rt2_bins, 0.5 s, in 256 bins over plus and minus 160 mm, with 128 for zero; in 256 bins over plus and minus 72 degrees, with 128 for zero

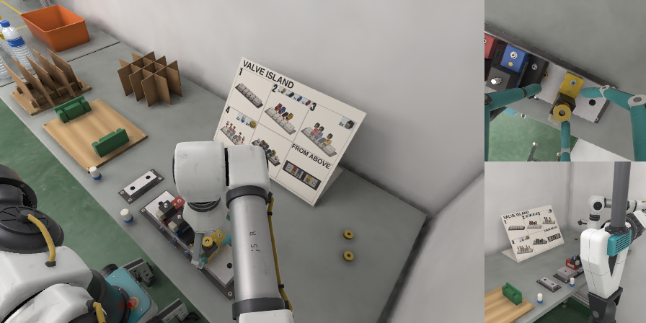R 303 -305 87, 2 3 -100, -9 -100 -4, 67, tips 0 -48 200, 31 18 199, -31 18 199. Base. Camera 134 -532 696, 51 42 -75, 65 -76 2

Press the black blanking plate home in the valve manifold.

0 125 134 142 126 129 128 168 128 133 128 128 128 128 128 128 128 128 128 128
